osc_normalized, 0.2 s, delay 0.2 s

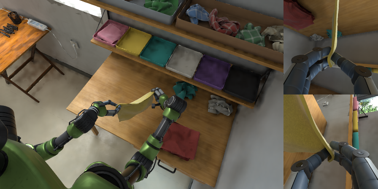R 666 -120 1078, 52 78 -34, 27 23 93, 0, tips 0 -6 146, 12 6 148, -12 5 147. L 471 22 1079, 67 -48 -57, 58 82 0, 0, tips 0 7 146, 12 -6 147, -12 -5 148. Base. Camera 123 -305 2017, 45 22 -86, 46 -89 1

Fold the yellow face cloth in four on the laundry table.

[0.031, 0.029, -0.109, -0.028, 0.014, -0.003, 1.00, 0.000, 0.000, 0.000, 0.000, 0.000, 0.000, 0.000, 0.000, 0.000, 0.022, 0.045, -0.107, 0.019, 0.024, 0.014, 1.00, 0.000, 0.000, 0.000, 0.000, 0.000, 0.000, 0.000, 0.000, 0.000, 0.000, 0.000, 0.000]
